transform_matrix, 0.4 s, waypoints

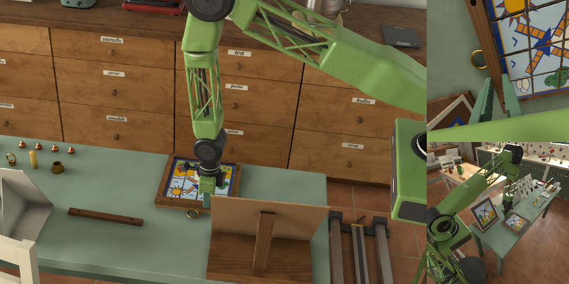R 688 15 29, 0 0 -100, 11 -99 0, 18. Base. Camera 410 1330 1262, 16 -79 -59, -97 -24 5
matrix: 0.994 0.107 -0.004 0.688 0.107 -0.994 -0.001 0.015 -0.004 0.001 -1.000 0.029; gripper: 0.018
base: 0.000 0.000 0.000

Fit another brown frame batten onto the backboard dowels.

matrix: 0.994 0.107 -0.003 0.689 0.107 -0.994 -0.001 0.017 -0.003 0.001 -1.000 0.021; gripper: 0.009
